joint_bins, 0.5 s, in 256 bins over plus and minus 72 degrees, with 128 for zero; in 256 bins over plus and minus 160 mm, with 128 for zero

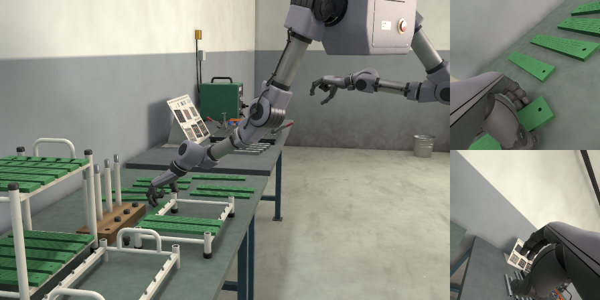R joints -36 26 136 9 -22 9, 394 -282 350, 62 11 -78, 74 24 63, 43, tips 15 18 124, 23 76 125, 5 76 125, -11 40 66, -27 38 59. L joints 13 12 45 -20 -29 51, 498 445 14, 1 0 -100, -81 -58 -1, 50, tips 15 -14 124, 23 -80 126, 5 -80 125, -11 -40 66, -27 -38 60. Torso joints 679. Base. Camera -844 1331 556, 73 -64 -21, -66 -75 0

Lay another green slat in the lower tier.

128 128 128 127 128 129 115 128 128 128 128 128 128 128 128 128 128 128 128 128 128 128 128 128 127 127 129 129 84 128 124 128 128 132 128 128 132 128 128 128 128 128 128 128 128 128 128 128
